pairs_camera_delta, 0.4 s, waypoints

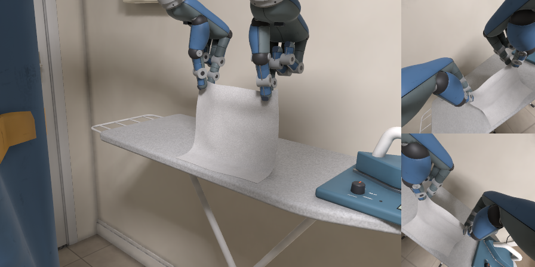R 160 -105 919, -3 97 24, 57 -18 80, 0, tips 26 60 198, 30 85 201, 11 72 101, -18 68 90. L 17 -144 1051, -4 97 25, -78 13 -61, 0, tips 27 -60 199, 31 -84 201, 11 -72 101, -18 -69 90. Camera 1246, 1 -96 -29

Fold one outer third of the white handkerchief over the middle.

R: position x=+57 y=+54 z=+81 rotation rx=+4.7 ry=+1.4 rz=-3.3 thumb thumb_x=+2 thumb_y=+15 thumb_z=-5 index index_x=+3 index_y=-16 index_z=-6 middle middle_x=+0 middle_y=-1 middle_z=+1 ring ring_x=+0 ring_y=+0 ring_z=+0 | L: position x=+56 y=+54 z=+80 rotation rx=+4.2 ry=+0.8 rz=-3.5 thumb thumb_x=+1 thumb_y=-18 thumb_z=-6 index index_x=+2 index_y=+16 index_z=-6 middle middle_x=+0 middle_y=+0 middle_z=+0 ring ring_x=+0 ring_y=+0 ring_z=+0
